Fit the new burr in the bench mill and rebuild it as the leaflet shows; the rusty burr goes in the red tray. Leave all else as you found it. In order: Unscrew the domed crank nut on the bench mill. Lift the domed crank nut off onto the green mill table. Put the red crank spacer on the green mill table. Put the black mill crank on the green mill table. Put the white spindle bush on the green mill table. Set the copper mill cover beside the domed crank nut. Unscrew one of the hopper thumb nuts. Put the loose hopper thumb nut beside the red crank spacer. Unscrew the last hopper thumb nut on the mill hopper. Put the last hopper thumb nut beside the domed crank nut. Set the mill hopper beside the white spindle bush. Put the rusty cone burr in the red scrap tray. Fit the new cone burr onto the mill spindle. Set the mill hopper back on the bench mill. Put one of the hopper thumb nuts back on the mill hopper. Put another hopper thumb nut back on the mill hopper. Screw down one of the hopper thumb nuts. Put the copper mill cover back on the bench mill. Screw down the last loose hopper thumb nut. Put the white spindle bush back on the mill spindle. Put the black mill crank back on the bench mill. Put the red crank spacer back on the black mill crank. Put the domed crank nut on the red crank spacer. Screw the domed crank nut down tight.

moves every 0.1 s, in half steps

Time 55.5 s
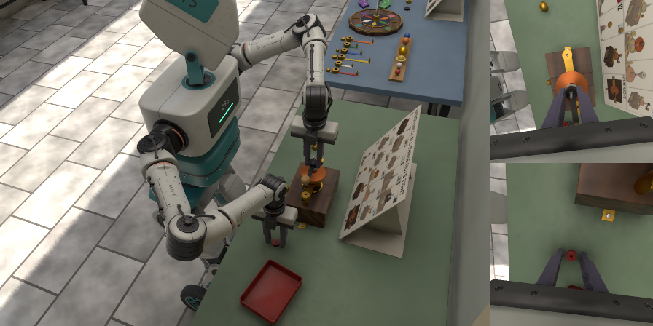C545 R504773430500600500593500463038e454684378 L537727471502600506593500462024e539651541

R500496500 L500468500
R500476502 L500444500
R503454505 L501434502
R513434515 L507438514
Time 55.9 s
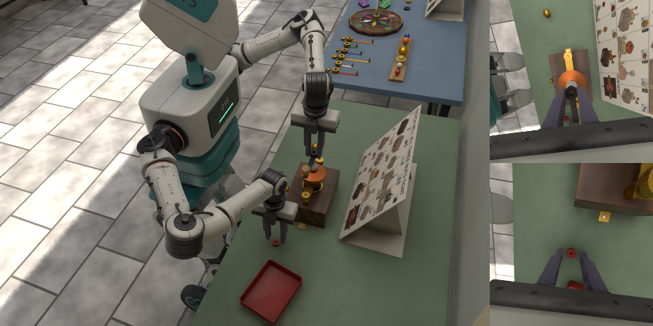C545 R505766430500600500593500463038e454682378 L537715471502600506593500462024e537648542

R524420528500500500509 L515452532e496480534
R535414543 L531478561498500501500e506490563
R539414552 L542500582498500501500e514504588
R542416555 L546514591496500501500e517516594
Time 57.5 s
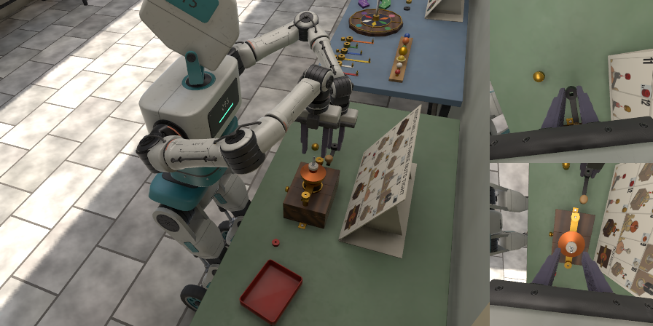C545 R537715471500600500593500463047e488656415 L563761523500600501593500462024e542672591

L503548507
L501524502
hold
hold
hold
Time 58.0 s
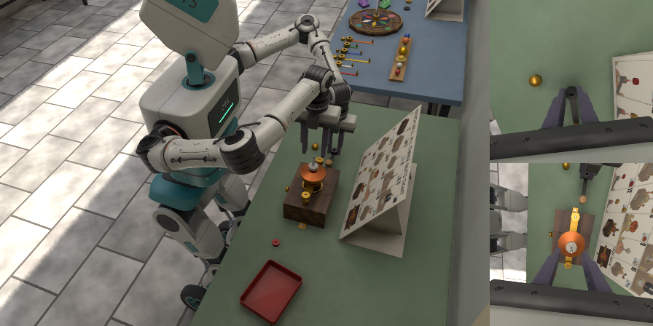C545 R537715471500600500593500463047e488656415 L563766523501600500593500462024e542674591

L500498500500500502500
R500504500 L500502500
R500522500 L500516500
R500544500 L500530500
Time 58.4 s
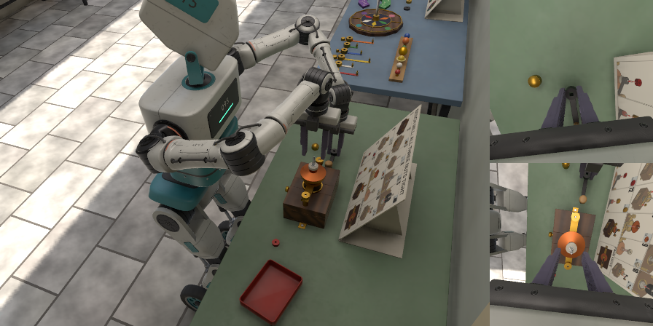C545 R537719471500600500593500463047e488657415 L563768523500600500593500462024e543675591

R500554500 L500530500
R500554500 L498522500
R500542502
R500528500 L500502500
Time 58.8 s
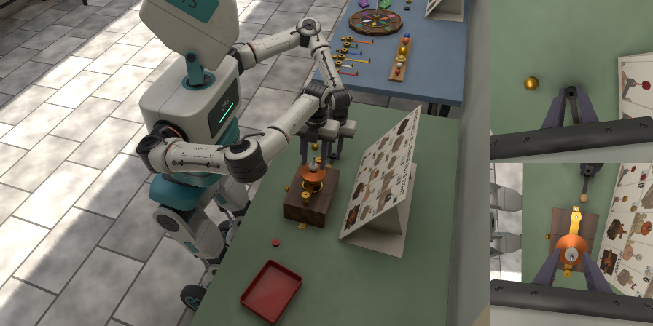C545 R537729471500600500593500463047e490662413 L563772523500600500593500462024e543677590

R498514500
hold
R500500500
R502500500500500500470 L500500500500498500516
hold
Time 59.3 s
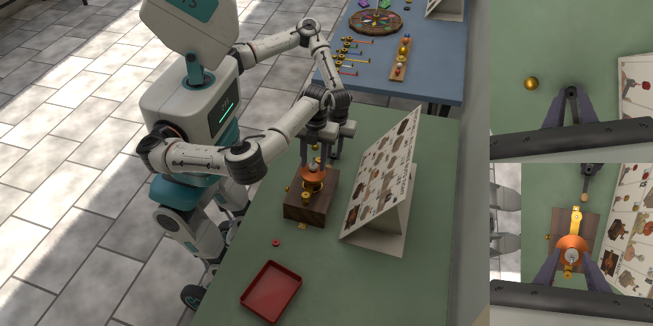C545 R537730471500600500593500463047e490663413 L563772523500600500593500463024e543677590

hold
hold
hold
hold
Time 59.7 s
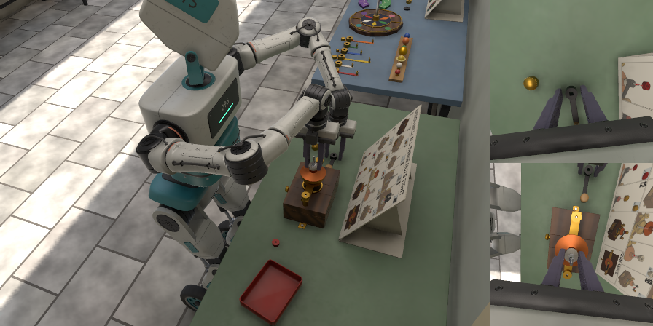C545 R537730471500600500593500463028e490663413 L563772523500600500593500463040e543677590

hold
hold
R500484500
R500464500
R500442500
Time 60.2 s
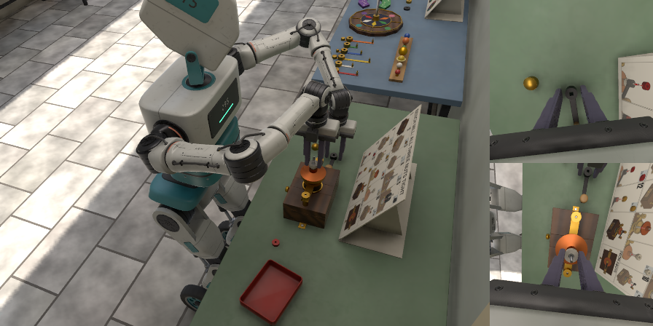C545 R537726471500600500593500463028e489661413 L563772523500600500593500463040e543677590

R498428500 L500496500
R499424496 L500476500
R499436487 L499450498
R496474466 L490430481e497468495
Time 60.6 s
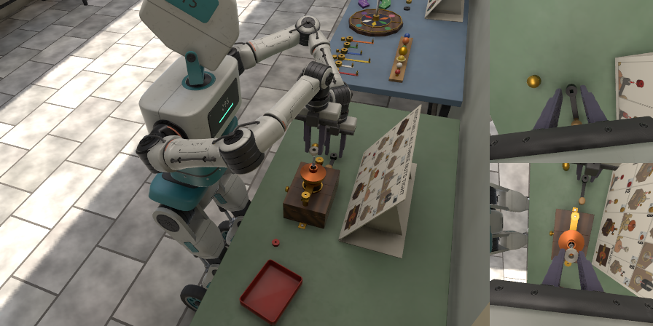C545 R537711470500600500593500463028e487655415 L563767523500600500593500463040e543675591

R492516445 L481422460500500500507e501458480
R490552428e471524440 L471422440
R488570419e466532434 L464424428
R488578419 L462426425
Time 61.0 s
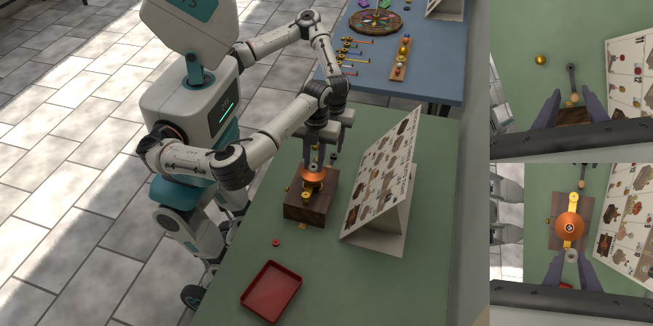C545 R535720455500600500593500463028e481659403 L557750511500600500593500463047e544666583

R490582420 L462426425
R490584422 L463426423
R488582421 L463426423
R488582421 L461426423e492458430
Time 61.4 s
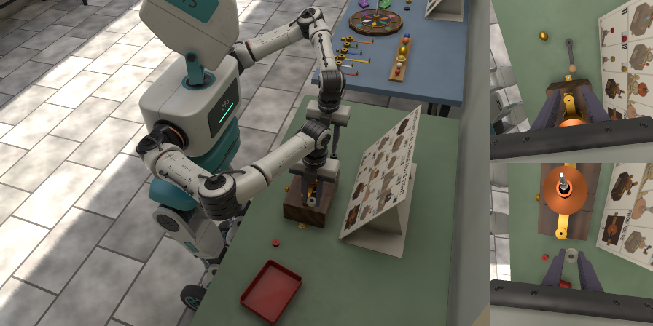C545 R532738438500600500593500463028e474670391 L549733494500600500593500463047e544658569

R490582422 L461426423e486458429
R491584426 L463430423e482462428
R491582434 L462438425e480470429
R494570457 L468458437e483480441
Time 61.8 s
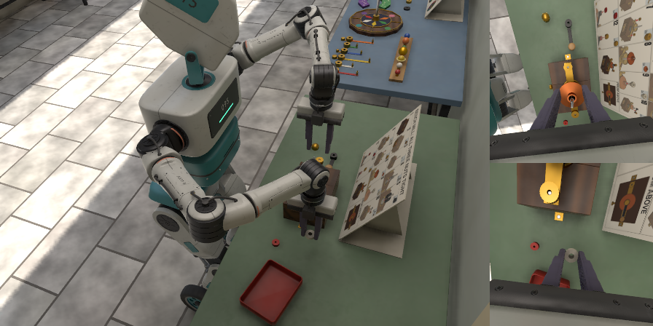C545 R530757422500600500593500463028e466679384 L540718477500600500593500463047e540650553

R498552481 L476480453e488490456
R501528496 L489494475
L497500493
hold
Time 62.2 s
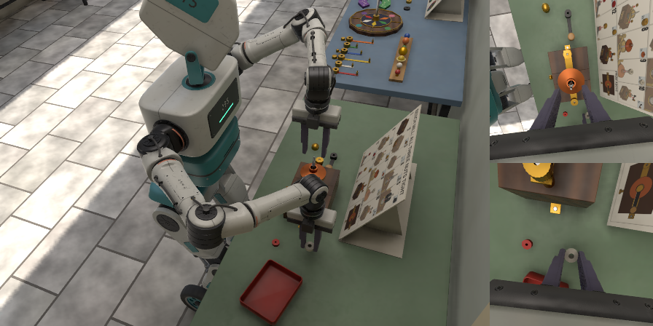C545 R530764419500600500593500463028e465682383 L537715471500600500593500463047e538648546

hold
hold
hold
R500516500 L500518500
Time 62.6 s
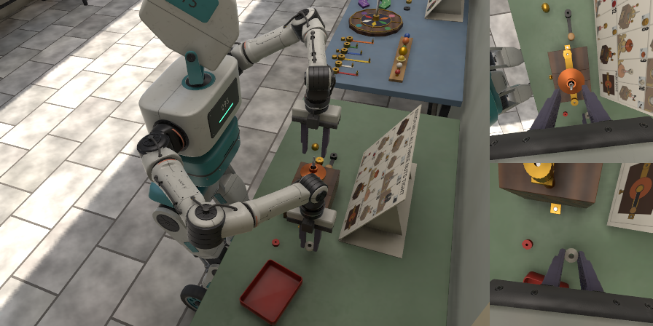C545 R530764419500600500593500463028e465682383 L537716471500600500593500463047e538649546

R500532500 L500538500
R500532500 L500552500
R500522500 L500556500
R500512500 L500550500e508518500
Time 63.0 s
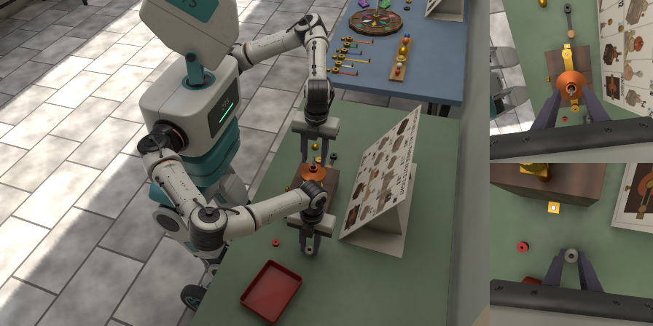C545 R530770419500600500593500463028e466685384 L537727471500600500593500463047e541653546

R500504500 L500540500e504512499
L500530500e504510501
L500522500e504508501
L500512500
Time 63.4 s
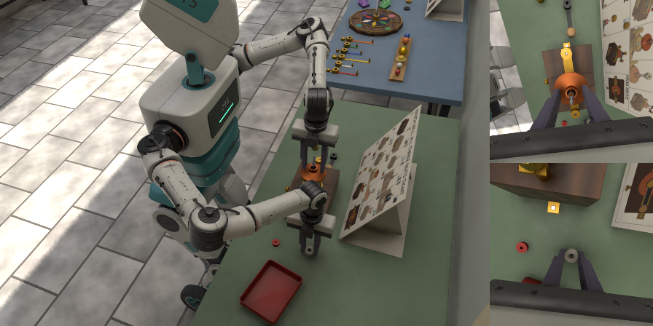C545 R530770419500600500593500463028e466685384 L537733471500600500593500463047e542656546

hold
hold
R500500500500500500515 L500500500500500500467
hold
hold
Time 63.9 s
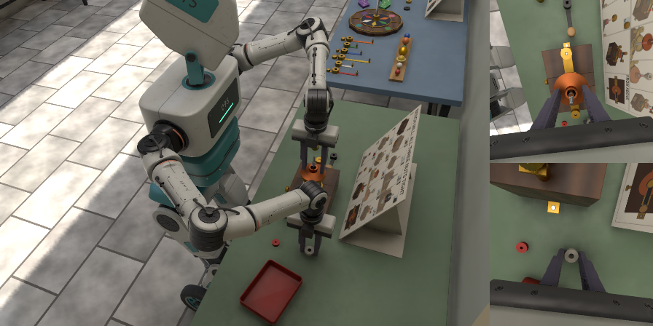C545 R530770419500600500593500463043e466685384 L537733471500600500593500463047e542656545

hold
hold
hold
hold
hold
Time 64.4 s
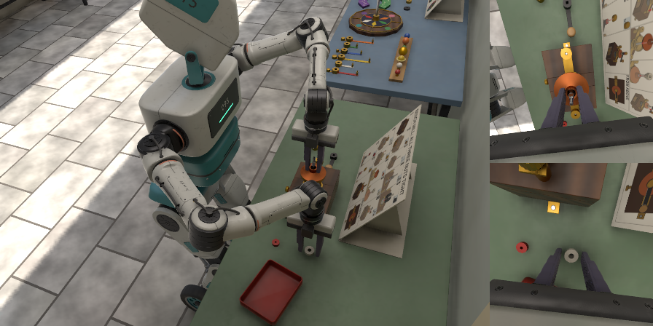C545 R530770419500600500593500463043e466685384 L537733471500600500593500463025e542656545

R500478500 L500482500
R500454502500504500500 L500464500
R500440510500524500500 L500442500
R499436520500548500493e501466504 L500424500e486468505
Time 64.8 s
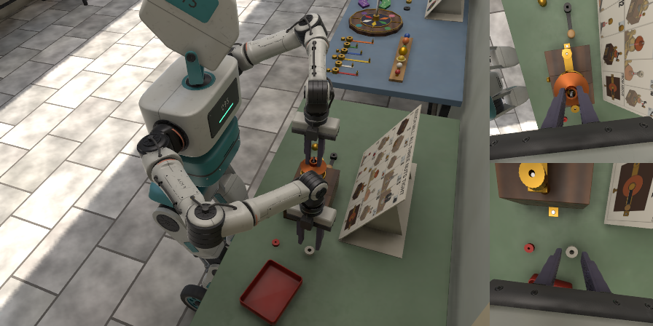C545 R530760421500600500587500451043e465682383 L537724471500600500593500463025e541653546

R499438529500568500500e506464508 L502414500e483464504
R499442533502582500500e510466511 L503414505e482466506
R500444535502588500500 L508438520e491478520
R500446537500590500500 L517470541e501490541
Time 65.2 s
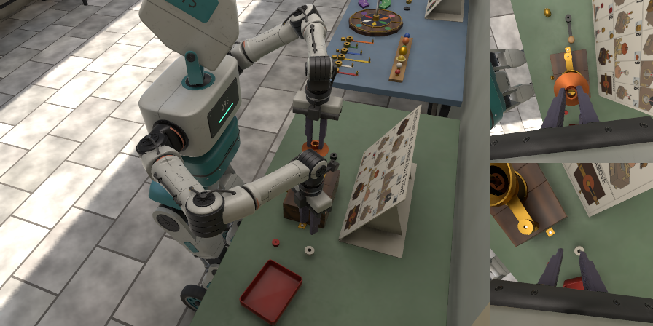C545 R530747428501600500543500410036e467674385 L538709474500600500593500463025e538647548

R500450543500590502500 L530506567e511506566
R500454543500588502500 L538532585e517520586
R501464541500588500500 L540550592e516530590
R500474537500590500500 L539558589e510534587
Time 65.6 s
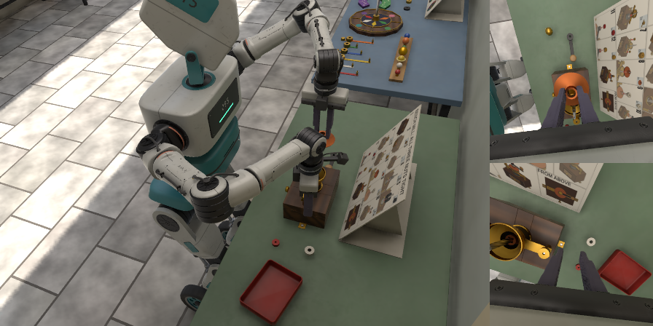C545 R530738437500600500477500403036e471667390 L547716493500600499593500463025e541650565

R499482533502590500500 L538562585e507540582
R499484531502590500500 L536564584e502540579
R500486533500590500500 L536566584e496540577
R500488535500588500500 L536564584e491540574
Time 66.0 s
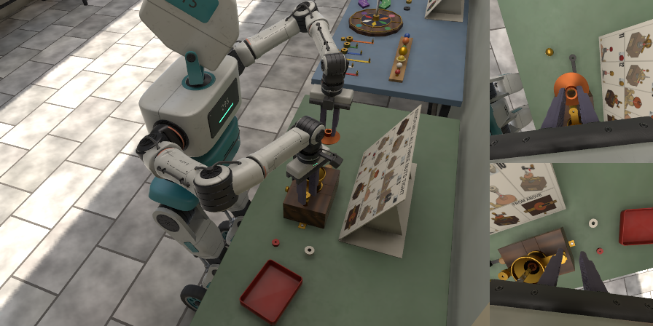C545 R530735444500600500420500439036e473662393 L555731511500600500593500463025e541659583

R500490535500588500500 L536564584e487542571
R499492533500586500500 L536564582e482538568
R499494529500572500500 L538566585e479538563
R499496520502552500500 L536566584e476536558
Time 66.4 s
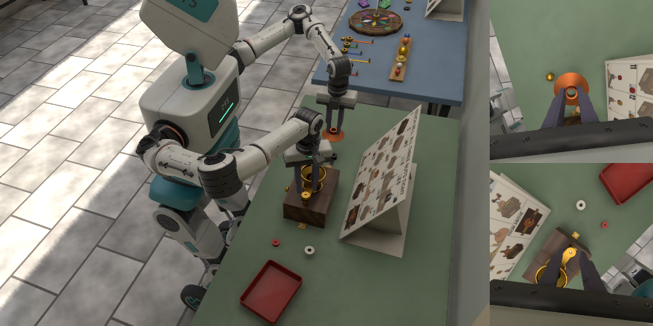C545 R529733451501600500400501493036e476658398 L563746530500600500593500463025e538668598

R500498510502528500500 L535566578500500500500
L531568569
L520560546
L510548521
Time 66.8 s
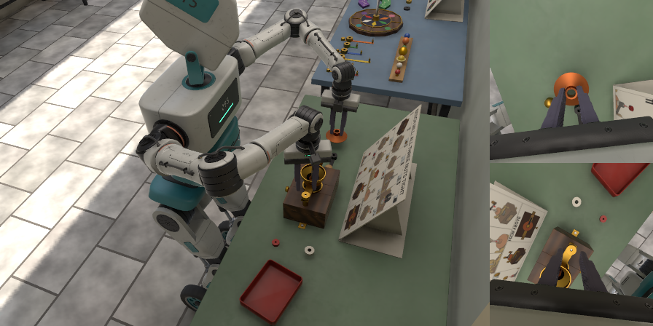C545 R529733452500600500400500501036e476657399 L568760542499600500593500463025e533676607

R500500500 L503526507
hold
hold
hold
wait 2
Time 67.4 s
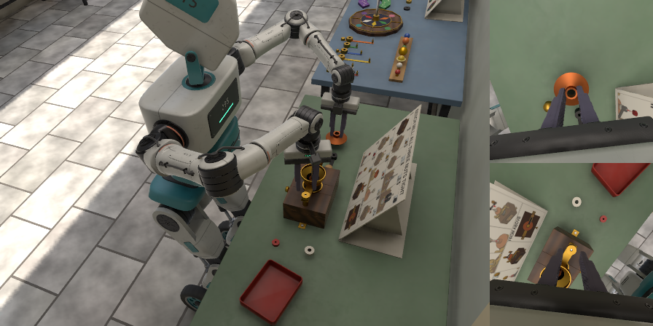C545 R529733452500600501400500501036e476657399 L568762543500600500593500463025e534677607

R500504500500518502500 L500514498
R500510500500536502500 L500530498
R501522502500538500500 L500530500
R500534502500530500500 L500520500
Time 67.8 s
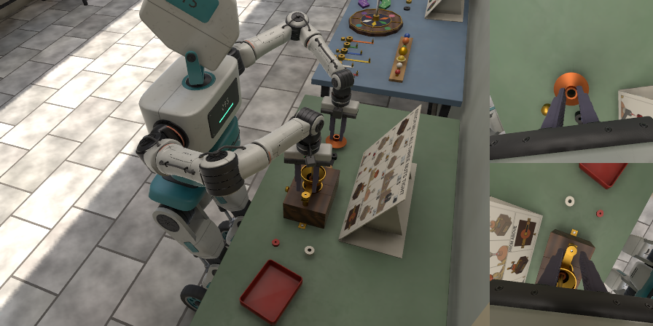C545 R530735452500600500402500521036e477657399 L569767543500600500593500463025e534679606

R498536500500518500500 L500510500
R500532500
R500528500
R500522500500498500477 L498500500500500500518
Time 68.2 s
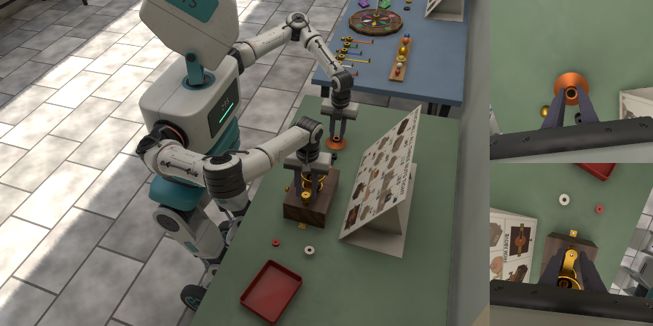C545 R530743452500600500404500529036e478660399 L569768543500600500593500463025e535679606

hold
hold
hold
R500500500
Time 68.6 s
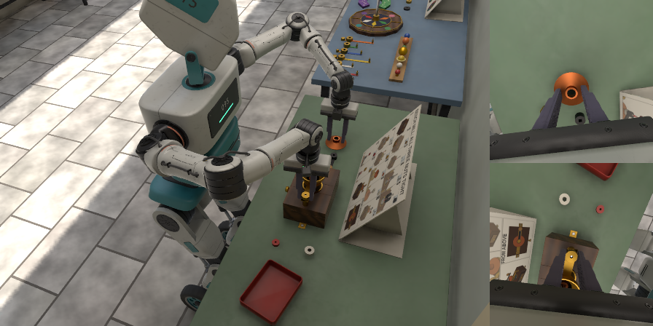C545 R529744452500600500404500528024e479661399 L568768542500600500593500463043e535679606

hold
hold
hold
R502500500500452500500 L502474500
R502500500500402500500 L502446500e492478506
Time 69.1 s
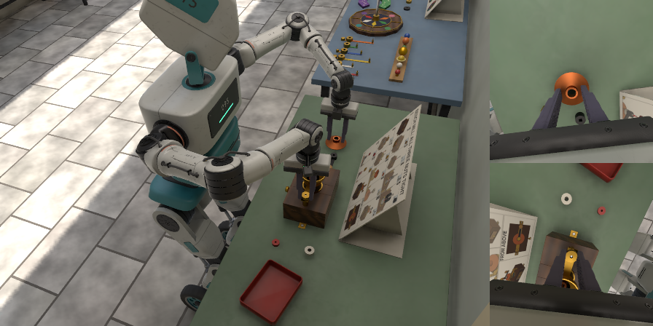C545 R529744452500600500401500514023e479661399 L569766543500600500593500463043e534679606

R500500500500382500500 L500420500e490472508
R500500500500382498500 L500408500e490474508
R500500500500382498500 L500420500e493476503
R500500500500382500500 L500442500e496480499
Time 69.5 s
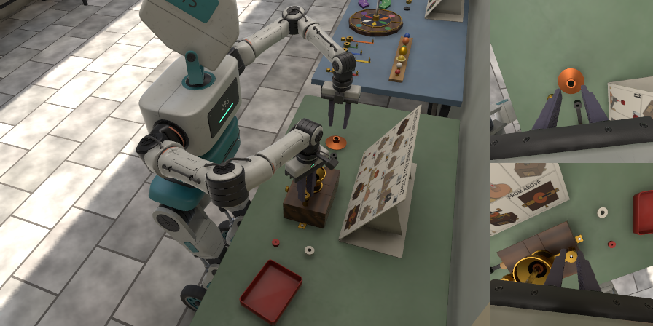C545 R529744452500600500427500432023e479665398 L569748543500600499593500463043e532673608

R500500500500382500500 L500470500
R500500500500382500500 L500490500
R500500500500382500500e499510496
R500500500500382500500
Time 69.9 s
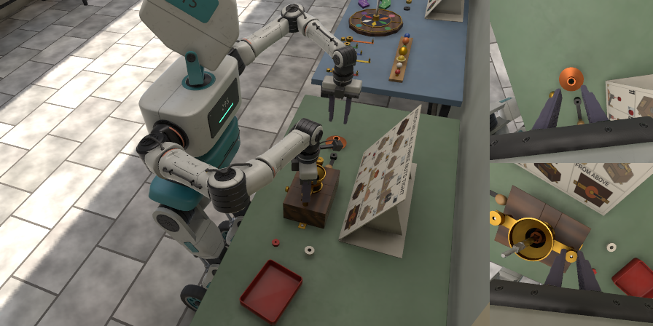C545 R529744452500600500508500400023e479668397 L569744543500600500593500463043e532671608

R500500500500382500500
R500500500502382500500
R500500500502382500500
R500500500500382500500e500506498
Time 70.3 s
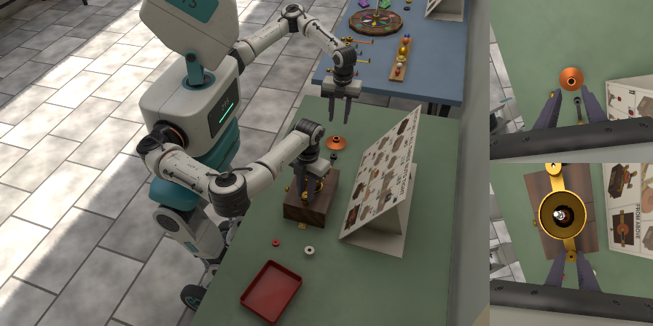C545 R529744452500600500583500444023e480672396 L569744543500600500593500463043e532671608

R500500500500382500500
R500500500500382500500
R500500500500382500500
R500500500500382500500
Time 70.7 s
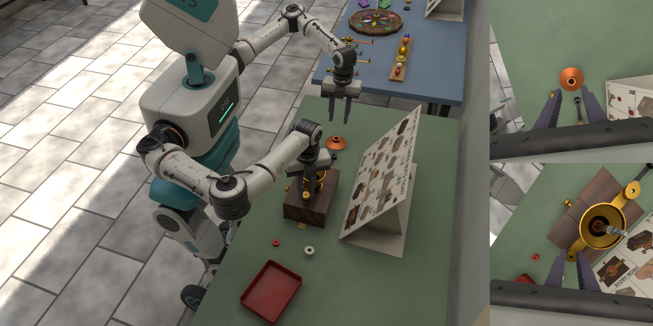C545 R529744452500600500596500529023e480674396 L569744543500600500593500463043e532671608

R500500500500382500500
R500500500500382500500e500502500
R502500500500382500500
R502500500500382500500
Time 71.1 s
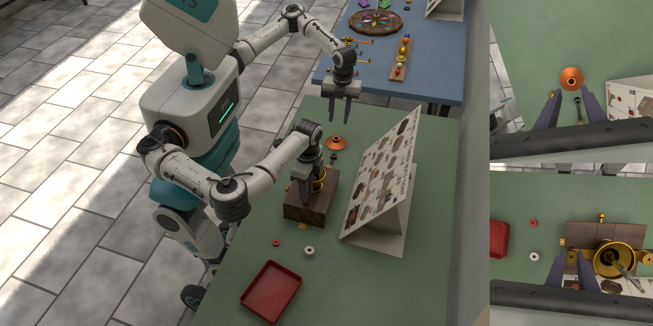C545 R529744452500600500537500593023e480675395 L568744543500600500593500463043e532671608

R502500500500382500500 L500500500
R502500500500390500514
R502500500500432500509
R502500500500476500500
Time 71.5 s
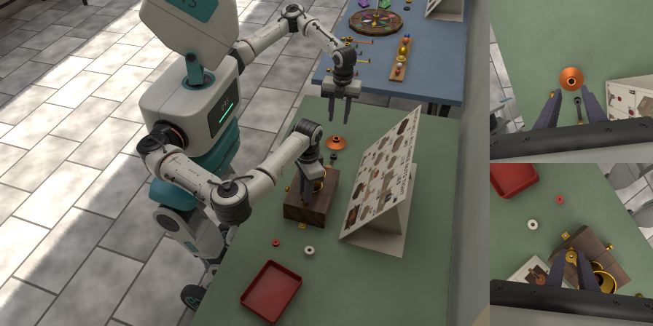C545 R529744452500600500465500594023e480677395 L568744543500600500593500463043e532671608

hold
hold
hold
R498500500500510500500
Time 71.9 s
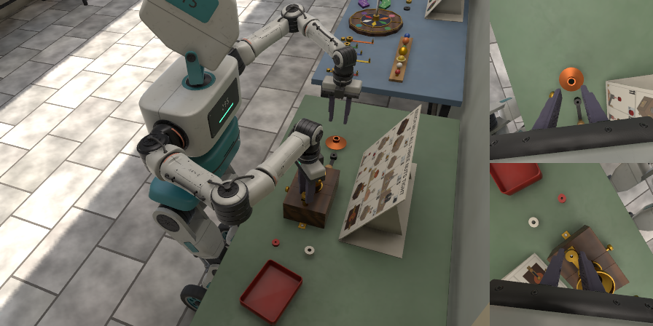C545 R530744452500600500463500593032e480677395 L568744543500600500593500463043e532671608

R498500500500550500500
R500500500500594500500e500488502
R500500500500614500500
R500500500500618500500
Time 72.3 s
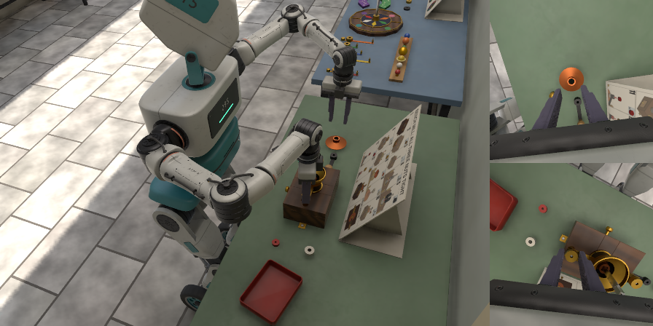C545 R530744452500600500521500598032e480676396 L568744543500600500593500463043e532672608

R500498500500618500500
R500500500500618500500
R500500500500618500500e500488502
R500500500502618500500
